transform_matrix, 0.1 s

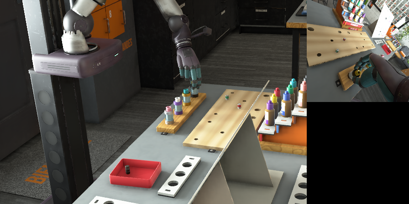R 493 79 66, 1 0 -100, 65 -76 1, 21, tips 14 27 124, 24 63 125, 6 63 124, -10 43 56, -22 42 51. Base. Camera 1265 -1506 733, -48 79 -38, 87 48 -8
matrix: 0.763 0.646 0.013 0.493 0.646 -0.763 -0.001 0.079 0.009 0.009 -1.000 0.066; gripper: 0.021; thumb: 0.014 0.027 0.124; index: 0.024 0.063 0.125; middle: 0.006 0.063 0.124; ring: -0.010 0.043 0.056; little: -0.022 0.042 0.051
base: 0.000 0.000 0.000

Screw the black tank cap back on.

matrix: 0.997 0.081 0.004 0.492 0.081 -0.997 -0.002 0.080 0.004 0.003 -1.000 0.066; gripper: 0.006; thumb: 0.018 0.049 0.118; index: 0.023 0.056 0.122; middle: 0.006 0.058 0.122; ring: -0.011 0.042 0.056; little: -0.021 0.041 0.051
